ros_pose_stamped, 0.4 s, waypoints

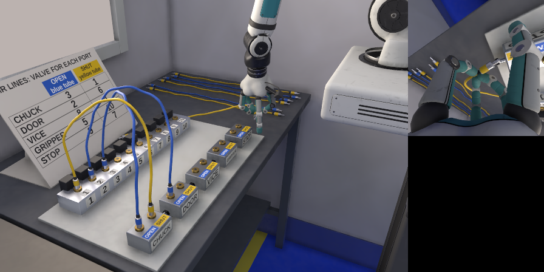R 429 -160 932, 3 -21 -98, 99 16 -1, 4, tips 0 -9 133, 88 -29 145, 6 7 133, -6 9 134, -89 -29 145. Base. Camera 54 900 1442, 42 -77 -47, -88 -47 -1
pose: {position: {x: 0.4294, y: -0.1601, z: 0.9325}, orientation: {x: 0.645, y: 0.756, z: -0.072, w: 0.081}}
gripper: {position: 0.0038}
thumb: {thumb_x: 0.0000, thumb_y: -0.0091, thumb_z: 0.1335}
index: {index_x: 0.0883, index_y: -0.0287, index_z: 0.1453}
middle: {middle_x: 0.0059, middle_y: 0.0075, middle_z: 0.1332}
ring: {ring_x: -0.0062, ring_y: 0.0091, ring_z: 0.1342}
little: {little_x: -0.0890, little_y: -0.0285, little_z: 0.1450}
base: {forward: 0.0000, left: 0.0000, turn_left: 0.000}

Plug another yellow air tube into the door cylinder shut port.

pose: {position: {x: 0.4316, y: -0.1569, z: 0.9319}, orientation: {x: 0.696, y: 0.708, z: -0.082, w: 0.083}}
gripper: {position: 0.0000}
thumb: {thumb_x: 0.0000, thumb_y: -0.0020, thumb_z: 0.1273}
index: {index_x: 0.0894, index_y: -0.0288, index_z: 0.1453}
middle: {middle_x: 0.0019, middle_y: 0.0024, middle_z: 0.1282}
ring: {ring_x: -0.0022, ring_y: 0.0030, ring_z: 0.1281}
little: {little_x: -0.0890, little_y: -0.0284, little_z: 0.1452}
base: {forward: 0.0000, left: 0.0001, turn_left: 0.000}
